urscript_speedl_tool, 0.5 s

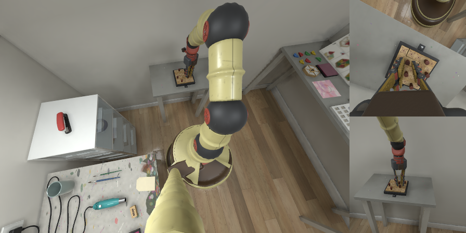R 110 746 646, 0 100 0, -78 0 -63, 22. Camera 817, 0 93 36, 100 0 0

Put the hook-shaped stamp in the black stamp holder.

speedl(in_tool([0.046, 0.034, -0.147, 0.19, -0.29, 0.00]), a=5)
rq_move(140)
